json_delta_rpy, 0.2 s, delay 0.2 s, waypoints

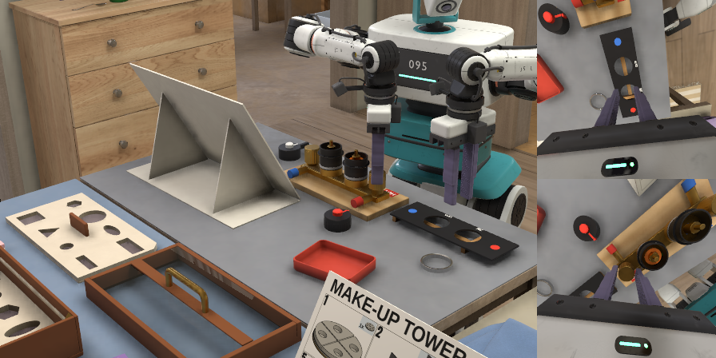R 461 77 74, 0 0 -100, -87 -49 0, 41. L 508 286 98, 0 0 -100, -95 31 0, 34. Base. Camera 1863 887 791, -72 -57 -41, -61 79 -3

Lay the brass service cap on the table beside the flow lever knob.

{"right": {"position": {"x": 0.3, "y": -0.1, "z": 0.4}, "rotation": {"roll": 0.4, "pitch": -0.1, "yaw": -39.7}, "grip": 0.23}, "left": {"position": {"x": -0.1, "y": -0.1, "z": 0.1}, "rotation": {"roll": -0.3, "pitch": 0.1, "yaw": 0.6}}}
